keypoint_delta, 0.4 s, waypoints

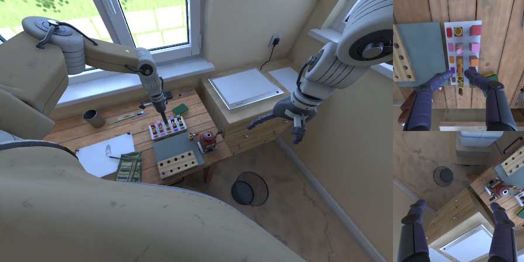R 255 374 228, 0 100 0, -93 0 37, 126, tips 0 -74 146, 0 74 147. L -167 555 429, 4 100 -1, -36 3 93, 22, tips 0 20 146, 0 -19 146. Base. Camera 672, 0 84 54, 100 0 0

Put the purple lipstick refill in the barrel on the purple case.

R501500500 L506481457501500494498500502t500499500i500500500 B500500500
